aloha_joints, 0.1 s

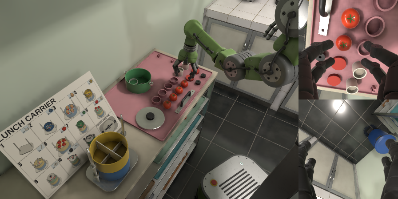R joints 32 -23 73 61 123 144 27, 410 -399 200, 0 0 -100, 42 91 0, 126, tips 18 -74 147, 18 74 147, -18 74 147, -18 -74 147. L joints -6 -4 49 51 136 118 5, 520 170 92, 0 7 -100, 77 64 5, 52, tips 18 34 146, 18 -34 146, -18 -34 146, -18 33 146. Torso joints 847. Base. Camera -171 815 859, 59 -37 -72, -53 -85 0
[-0.102, -0.068, 0.847, 0.887, 2.379, 2.055, 0.094, 0.41, 0.018, 0.034, 0.146, 0.018, -0.034, 0.146, -0.018, -0.034, 0.146, -0.018, 0.033, 0.146, 0.551, -0.406, 1.279, 1.059, 2.154, 2.507, 0.468, 1.00, 0.018, -0.074, 0.147, 0.018, 0.074, 0.147, -0.018, 0.074, 0.147, -0.018, -0.074, 0.147, 0.847, 0.000, 0.000, 0.000]

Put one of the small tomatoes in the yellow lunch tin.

[-0.146, -0.015, 0.781, 0.864, 2.408, 1.993, 0.174, 0.41, 0.018, 0.034, 0.146, 0.018, -0.034, 0.146, -0.018, -0.034, 0.146, -0.018, 0.034, 0.146, 0.553, -0.409, 1.281, 1.061, 2.154, 2.508, 0.466, 1.00, 0.018, -0.074, 0.147, 0.018, 0.074, 0.147, -0.018, 0.074, 0.147, -0.018, -0.074, 0.147, 0.848, 0.000, 0.000, 0.000]
